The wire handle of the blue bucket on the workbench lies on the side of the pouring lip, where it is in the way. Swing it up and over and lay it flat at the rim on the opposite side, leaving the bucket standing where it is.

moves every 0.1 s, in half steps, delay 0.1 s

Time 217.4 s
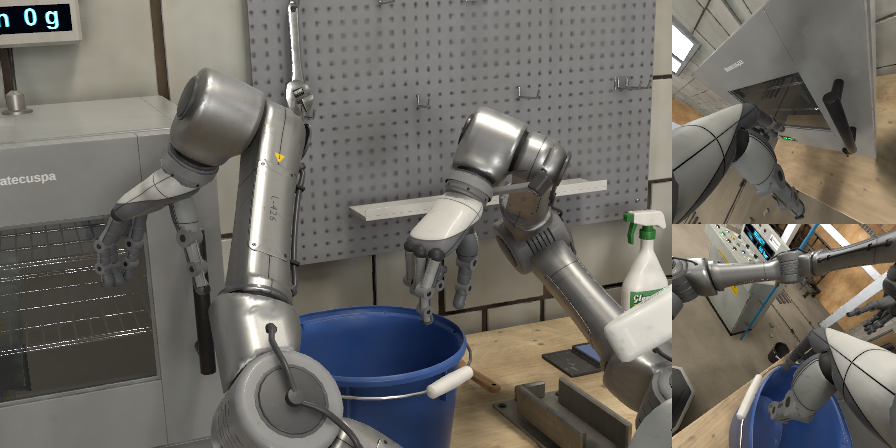C515 R529605529496600504427500432033t513515634i516581635m507547580r489544571e576605611 L443584508500600500590500456104t509510633i525388635m506387635r489387631e481596436

Rt500503500i500495500
Rt501504500i500495500
Rt501504500i500495500
Rt501504500i500495500
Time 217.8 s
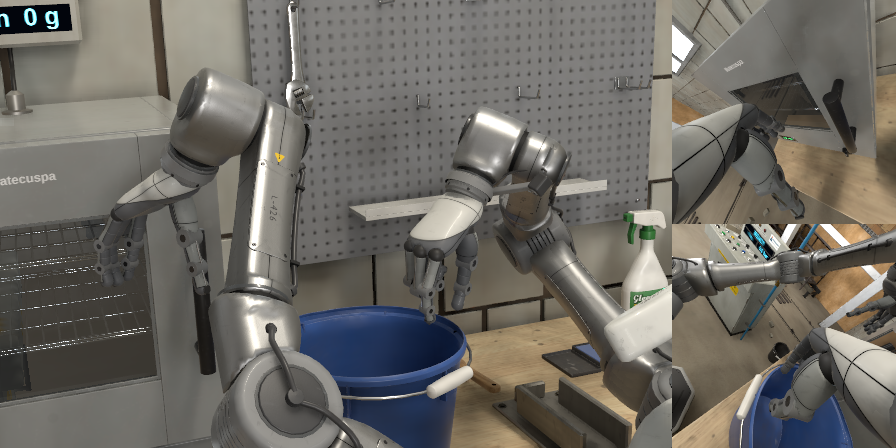C515 R529604529496600504427500432026t513519634i516575636m507547580r489544571e576605611 L443584508500600500590500456104t509510633i525388635m506387635r489387631e481596436

Rt501504500i500495500
Rt501504500i500495500
Rt500504500i500495500
Rt501504500i501494500
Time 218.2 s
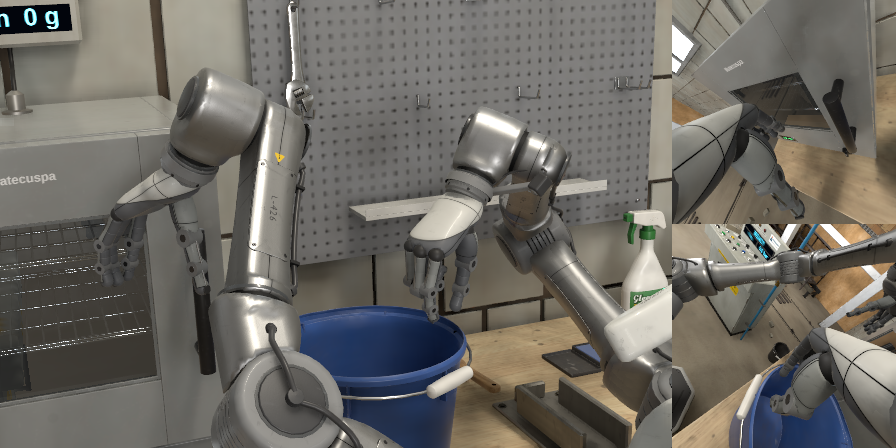C515 R529605529496600504427500432018t514524634i516569636m507547580r489544571e576605611 L443584508500600500590500456104t509510633i525388635m506387635r489387631e481596436

Rt501504500i501494500
Rt501504500i501494500
Rt500504501i500494500
Rt500504501i500494500
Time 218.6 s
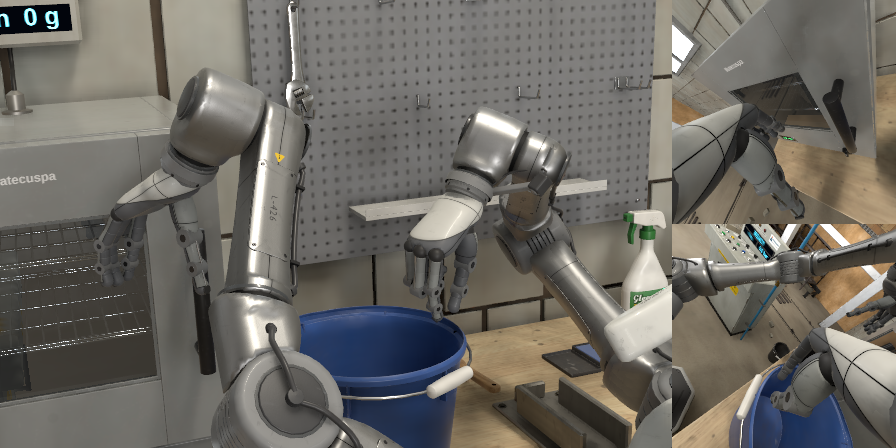C515 R529605529496600504427500432010t515529634i518562636m507547580r489544571e576605611 L443584508500600500590500456104t509510633i525388635m506387635r489387631e481596436

Rt501505500i501494499
Rt501507500
Rt501507500i500498500
Rt501506500
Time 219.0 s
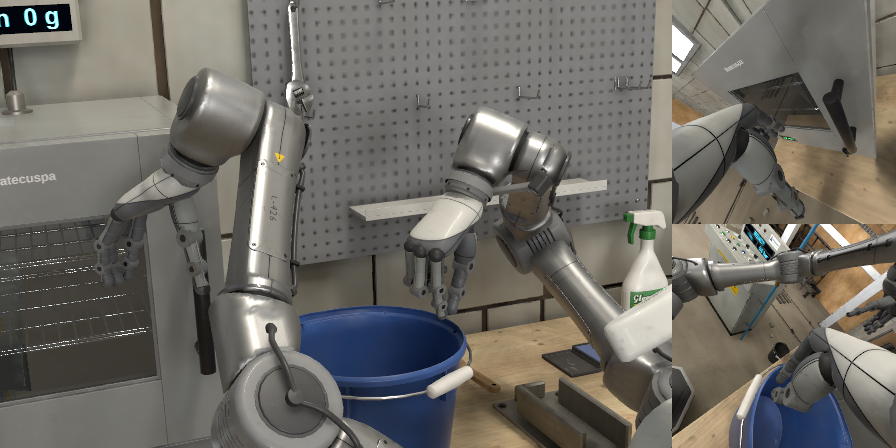C515 R529605529496600504427500432000t516535635i518555635m507547580r489544571e576605611 L443584508500600500590500456104t509510633i525388635m506387635r489387631e481596436

Rt500502499i499507500
R501496503t500496500i499511500
R504494506500502500500t499492500i499514500
R505492509500504500500t499490500i499513500
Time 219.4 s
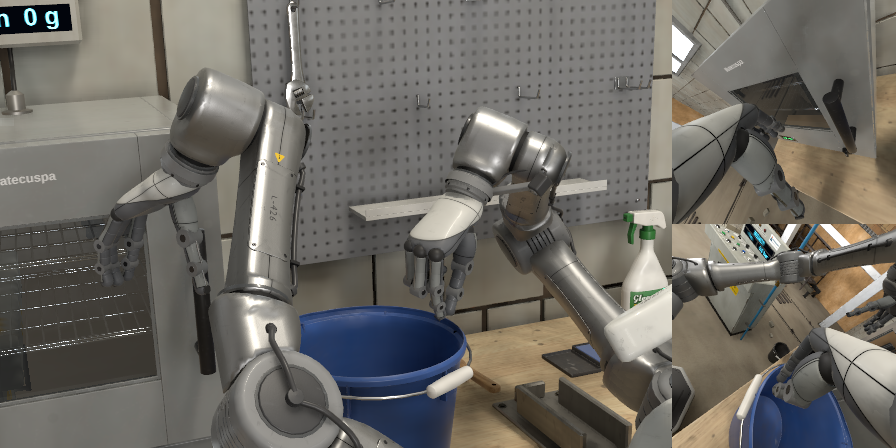C515 R529604530496600504427500432003t516537634i517563635m507547580r489544571e576605611 L443584508500600500590500456104t509510633i525388635m506387635r489387631e481596436

R506492511500504500500t498490500i499512500
R505490513500504500500t498489500i499511500
R507490514500504500500t498489500i499511500
R508488517500506500500t498489500i500511500
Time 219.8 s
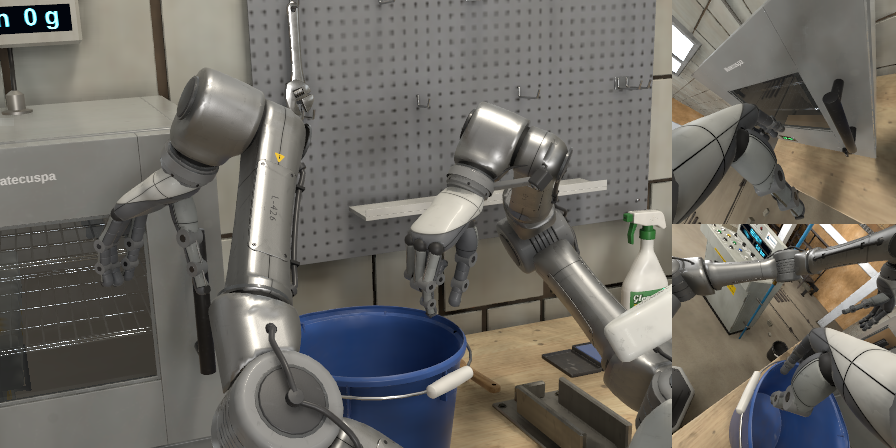C515 R529603532496600504425500434023t514524634i516578635m507547580r489544571e578604612 L443584508500600500590500456104t509510633i525388635m506387635r489387631e481596436

R508488521500508500500t498489500i500511500
R508486526500508500500t498489500i500511500
R509484528498508499500t498489499i500510500
R511482534498510499500t498489499i500510500
